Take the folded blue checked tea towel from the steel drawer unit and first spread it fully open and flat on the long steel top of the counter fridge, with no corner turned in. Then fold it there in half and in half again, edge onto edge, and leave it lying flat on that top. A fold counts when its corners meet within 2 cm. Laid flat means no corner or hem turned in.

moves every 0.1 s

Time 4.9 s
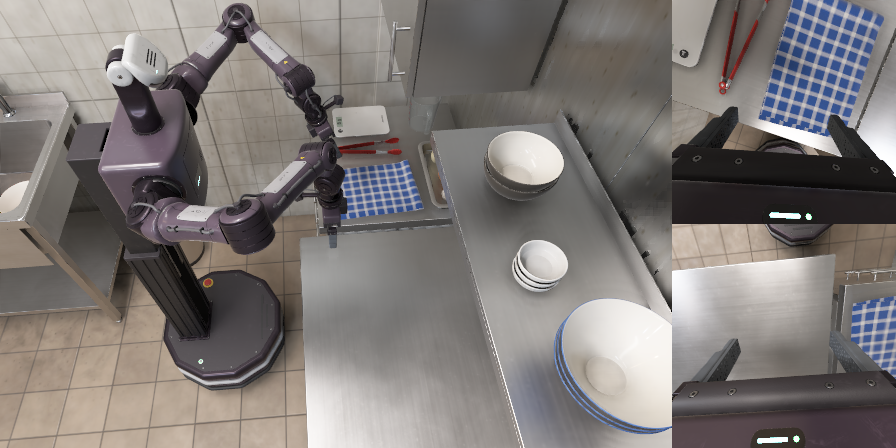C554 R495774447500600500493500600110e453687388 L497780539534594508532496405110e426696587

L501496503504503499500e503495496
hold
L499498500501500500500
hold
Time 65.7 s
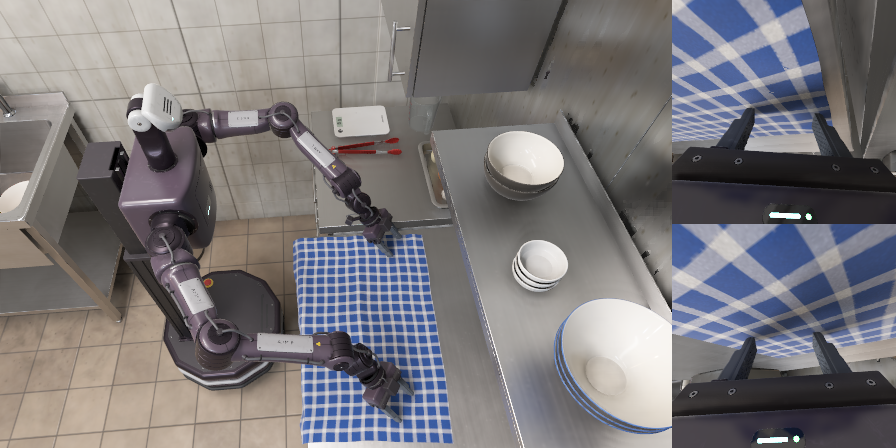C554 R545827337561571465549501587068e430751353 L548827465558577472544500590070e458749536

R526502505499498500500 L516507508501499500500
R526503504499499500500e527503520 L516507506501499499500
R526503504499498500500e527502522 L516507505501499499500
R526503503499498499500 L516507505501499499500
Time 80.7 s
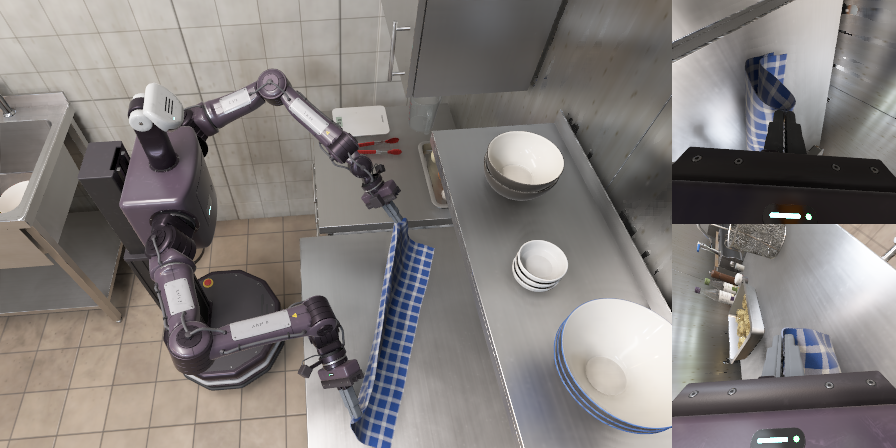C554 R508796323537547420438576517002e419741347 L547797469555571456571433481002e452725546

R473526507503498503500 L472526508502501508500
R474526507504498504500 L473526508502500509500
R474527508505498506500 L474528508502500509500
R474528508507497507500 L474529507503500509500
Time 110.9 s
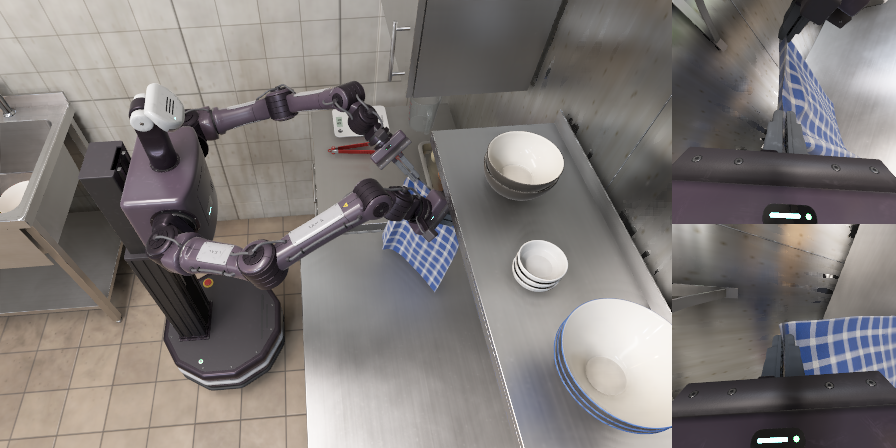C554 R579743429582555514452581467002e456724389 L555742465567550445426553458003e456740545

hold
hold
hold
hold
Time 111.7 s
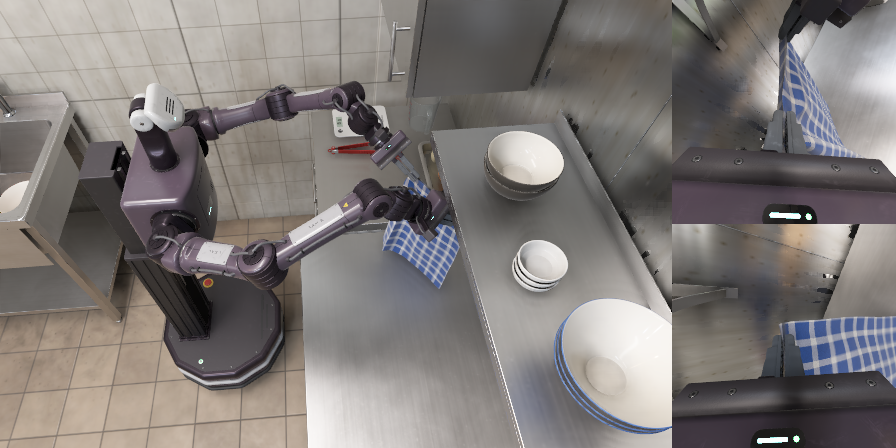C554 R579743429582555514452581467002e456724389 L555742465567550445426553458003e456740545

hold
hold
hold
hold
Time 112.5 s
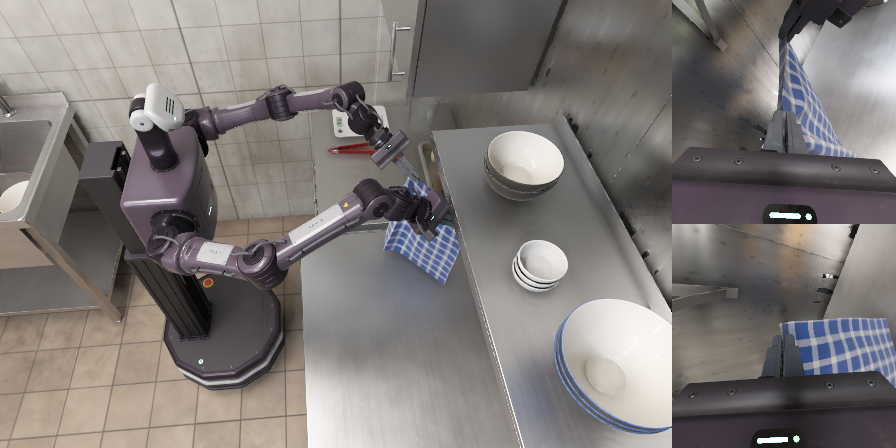C554 R579743429582555514452581467002e456724389 L555742465567550445426553458003e456740545

hold
hold
hold
hold
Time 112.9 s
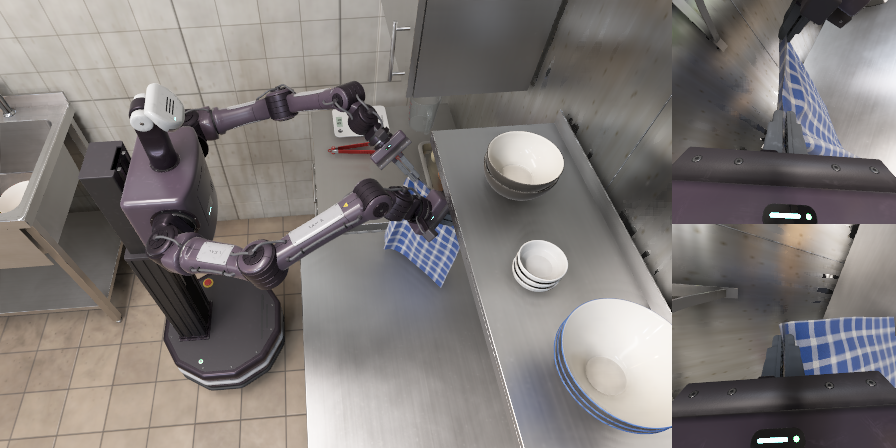C554 R579743429582555514452581467002e456724389 L555742465567550445426553458003e456740545

hold
hold
hold
hold
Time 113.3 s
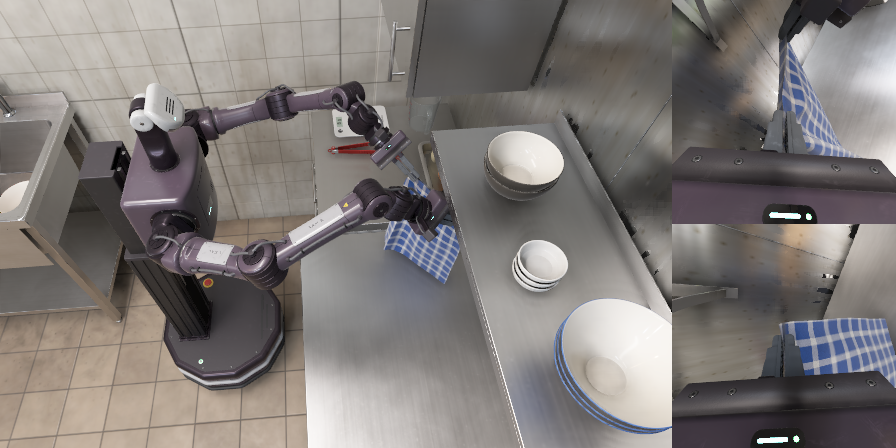C554 R579743429582555514452581467002e456724389 L555742465567550445426553458003e456740545

hold
hold
hold
hold
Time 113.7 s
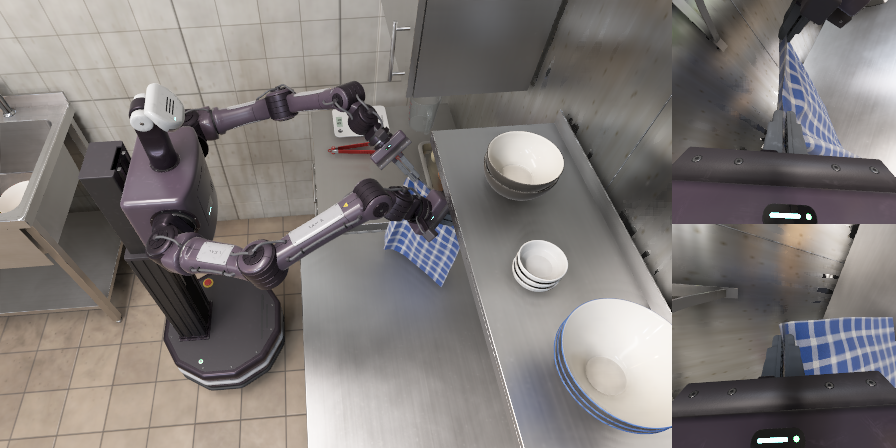C554 R579743429582555514452581467002e456724389 L555742465567550445426553458003e456740545

hold
hold
hold
hold
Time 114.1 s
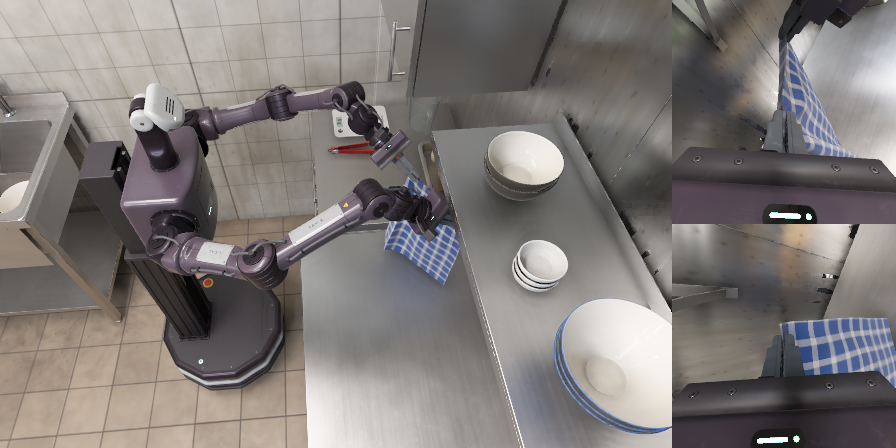C554 R579743429582555514452581467002e456724389 L555742465567550445426553458003e456740545

hold
R487509492499500501500 L487509493
R476518484499500502500 L476519485
R472521480499500502500 L472521481499500501500
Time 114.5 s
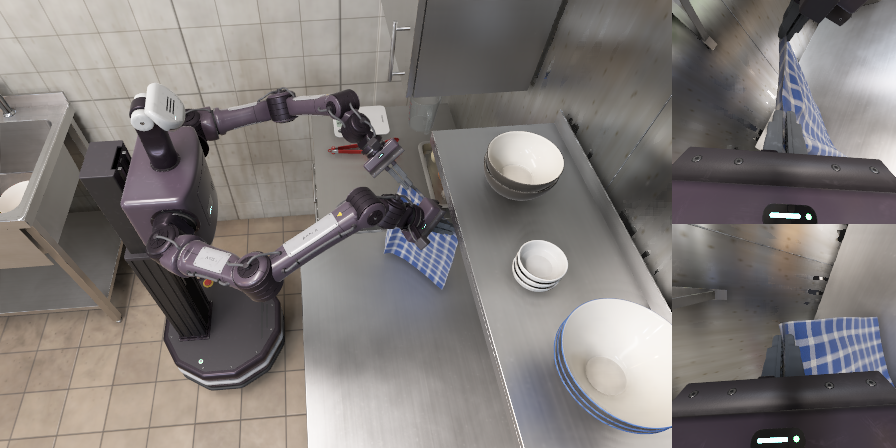C554 R573748424581556514450580466002e453726382 L548747461567550445426552458003e456744547

R472521480499500502500e487508473 L471520481499500502500
R472521482499500502500 L472521482499500502500
R472520482498500502500 L472520483500501502500e501518499
R471520482498500503500 L471519484500501502500e500516498
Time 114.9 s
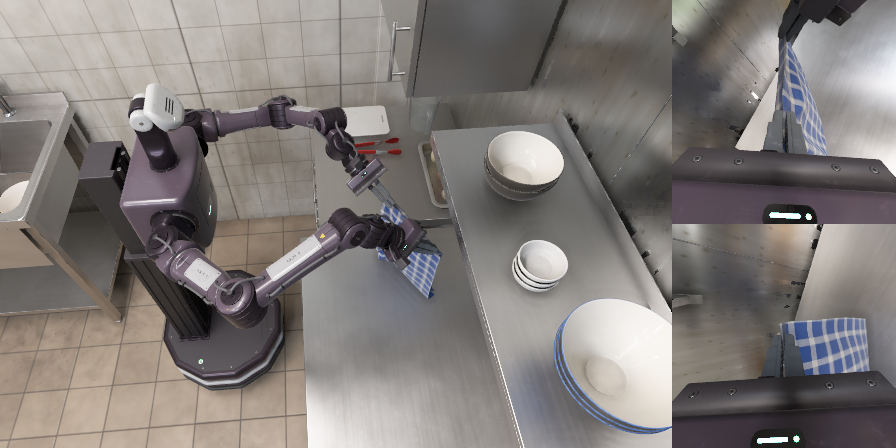C554 R561758416580559512448577464002e445730368 L536757452565551444424549458003e455752549

R471519482498501503500 L470519483e500516498
R471518482498501503500 L470519483500500501500
R471519482497500503500 L471519482499500501500
R472520482497500503500e483505484 L472520483499500501500
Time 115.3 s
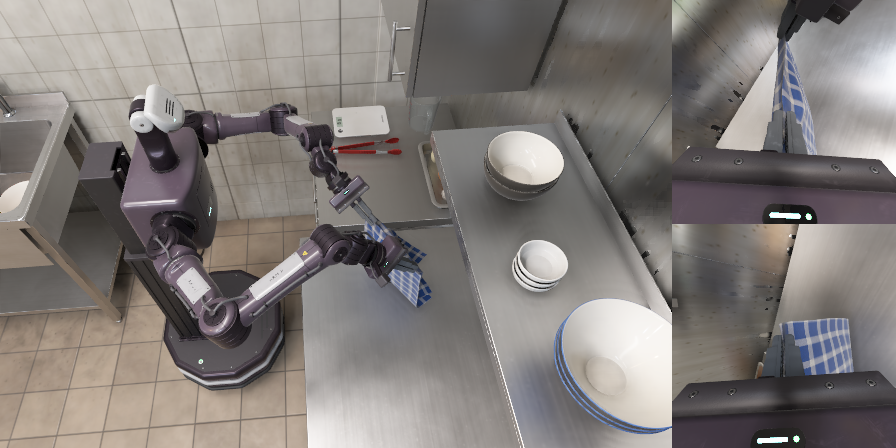C554 R548767407577563510444574462002e436735359 L524766444564552444424548457003e455759548

R473522482498500504500 L473521484
R473523483498500504500 L474522485499500501500
R474525484497500504500 L474525485
R475526485497500504500 L475526486499500501500
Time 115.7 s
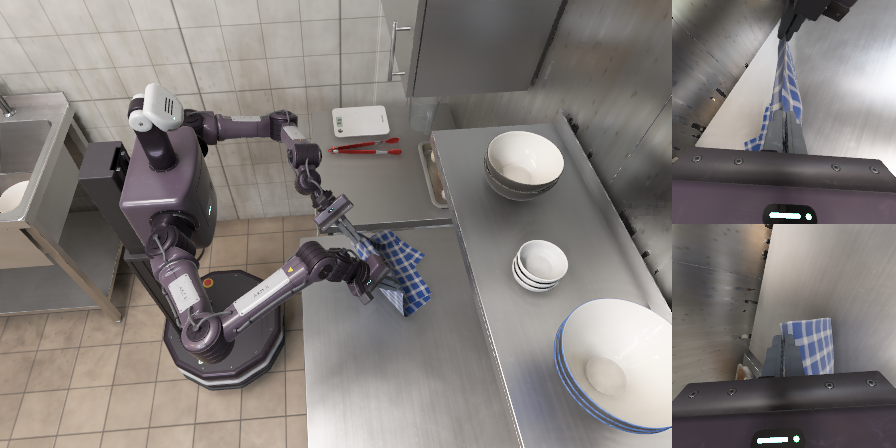C554 R537777400573568508440569459002e427739352 L513777436564552443423546456003e454765547

R476527485497501504500 L476527486499501502500
R476527485497501504500 L476527486499501502500e496519494
R477527485497500504500 L476526486499500502500
R477528486497500504500 L476527486499500502500
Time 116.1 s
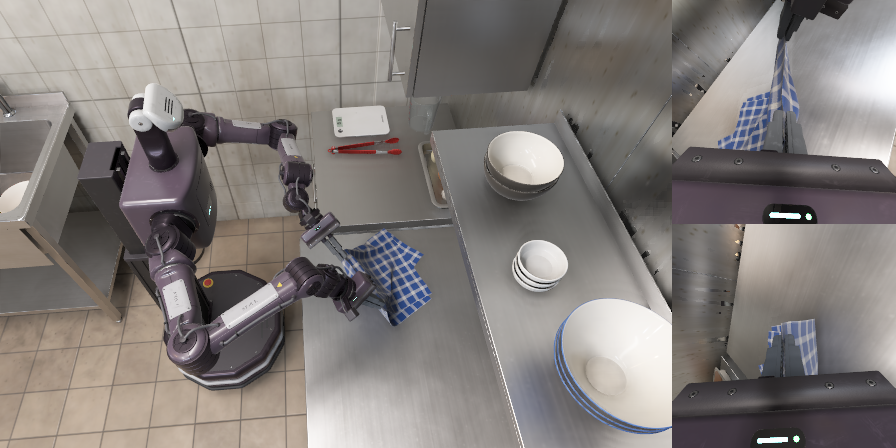C554 R527790393569572505436564457002e419743347 L502789429562553442421543455003e453772544

R477528486497500504500 L477528487498500502500
R478528486497500505500 L478529488498501502500
R479529487496500506500 L478529488498501502500
R480530487496500506500 L479530488498501503500
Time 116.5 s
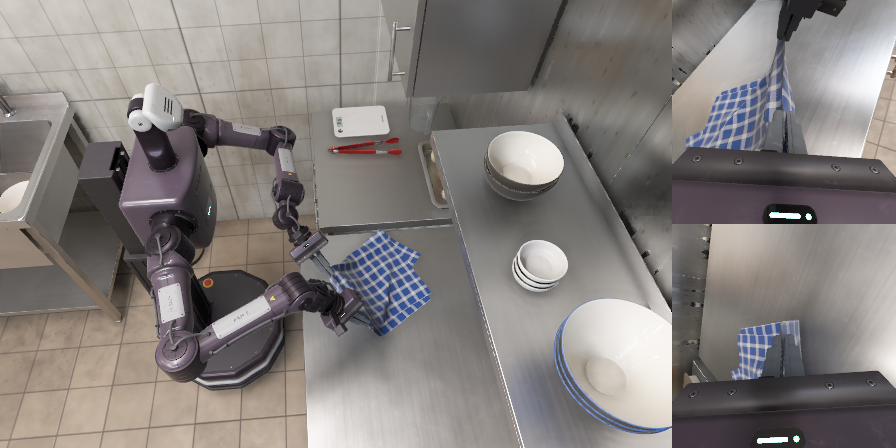C554 R518803386563578501431556454002e412746345 L493803423560553440420539455003e451779543

R480530488496500506500 L480530488498500503500
R480530488496501506500 L480531488498500503500
R480531488495500506500 L480531489498500503500
R481531488495500507500 L481531490498500503500
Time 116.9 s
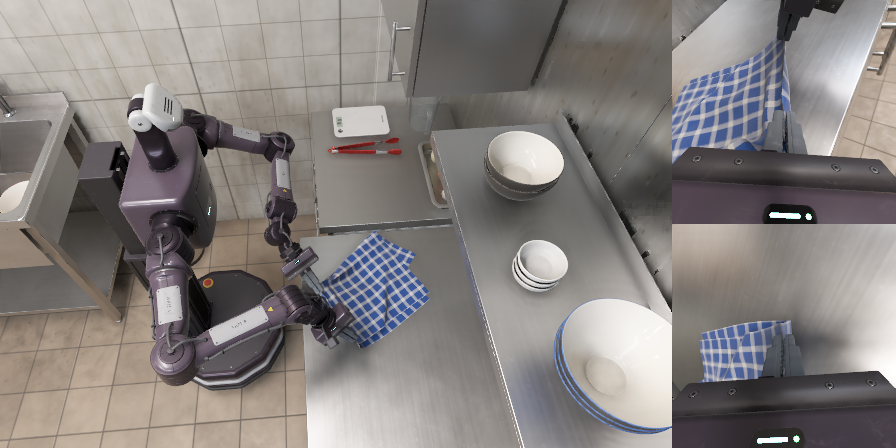C554 R509818381555583496427546450002e409749344 L485817417557555439418533453003e449783541

R482529489496500507500 L482529490498500503500
R489517494 L488517494
R496504498499500501500
L499500502
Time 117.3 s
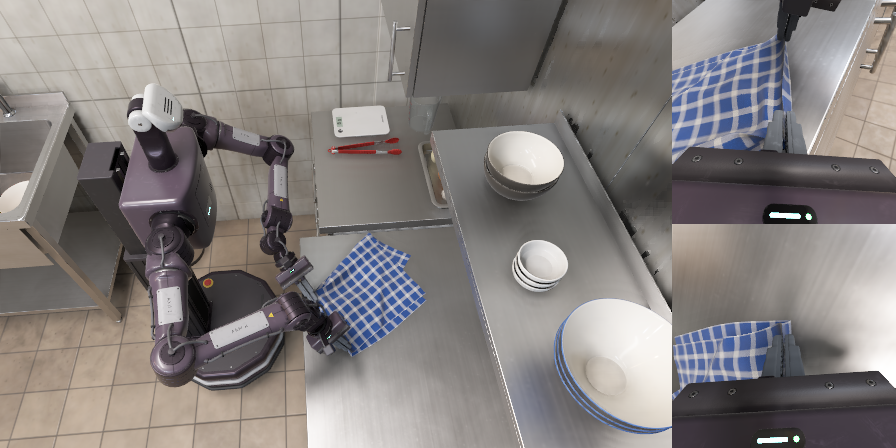C554 R505824378551586493424541449002e408749343 L481823415556555438417531453003e448785539

hold
hold
hold
hold
R485499500 L484499500e497506499
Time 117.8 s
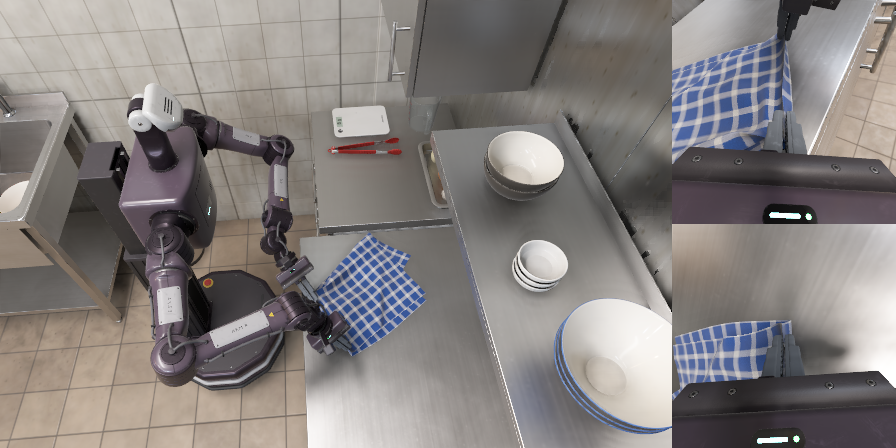C554 R505824378551586493424541449002e408749344 L481823415556555438417531453003e448785539

R471499499 L470499499
R465498498 L464498498
R466498498500500500505 L466499498500500500510
R473500499 L473500499500500500504
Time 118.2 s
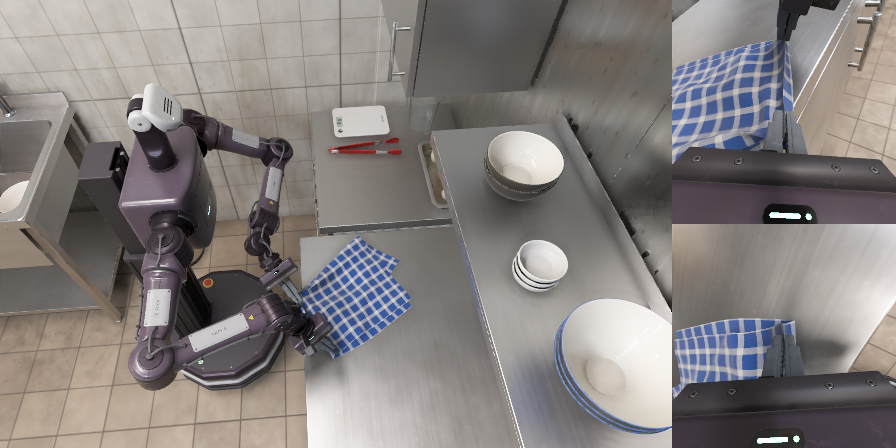C554 R493824377551586493424541449002e395750342 L469823414556555438417531453003e447787537

R481500500499500500511e482505500 L480500500500500500510
R490499500 L489500501
R497499501500500500500
hold
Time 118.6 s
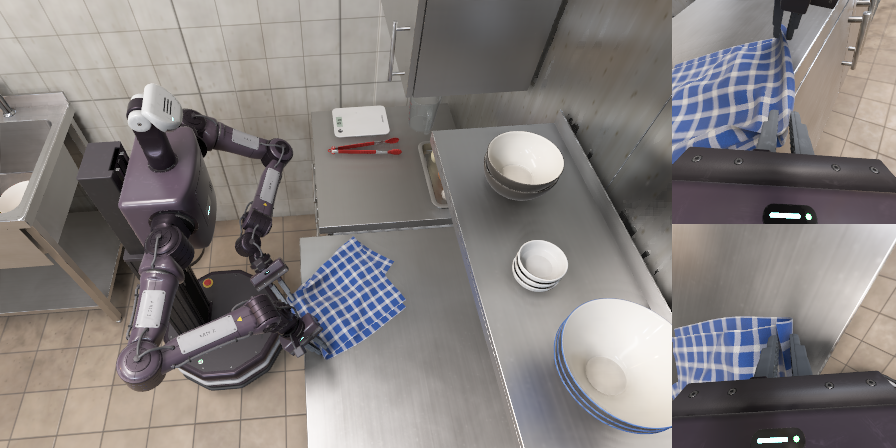C554 R487824377551586493424541449013e390752342 L462823414556555438417531453013e447787536

R499499501500500500509 L500499501500500500509
hold
R498498501500500500506 L499498501500500500506
R498494501 L498494501
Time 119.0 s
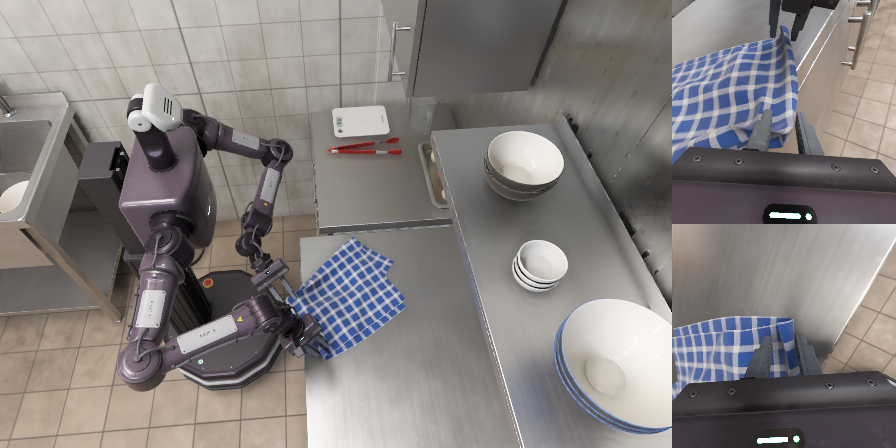C554 R487824377551586493424541449028e390752342 L462823414556555438417531453028e447788536

R498488501 L497489503
R497480501 L496482504
R497474502 L497476505499500501500
R501475504501499503500 L503477505
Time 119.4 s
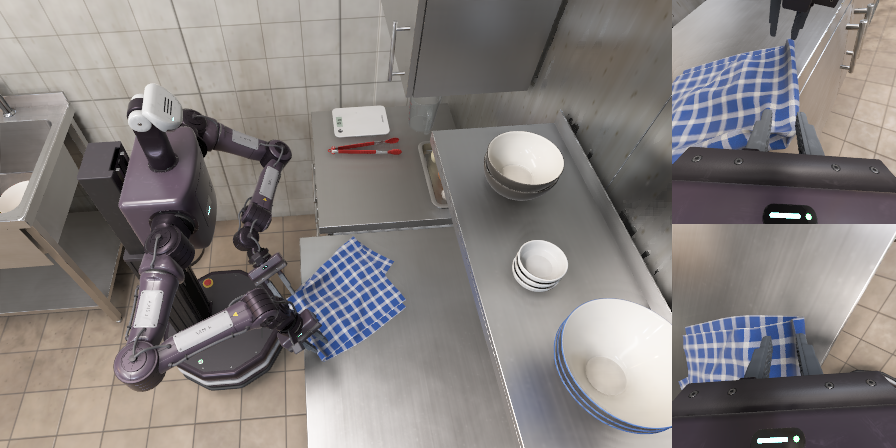C554 R486818377551586493424541449028e389752342 L461817414556555438417531453028e445791537

R507480507503497507503 L511482505500499501503e489516498
R517489510504495511500 L522489505500498502500
R523496513505494514504 L532495505499497504505
R528500515505494516500 L539499505498497505500
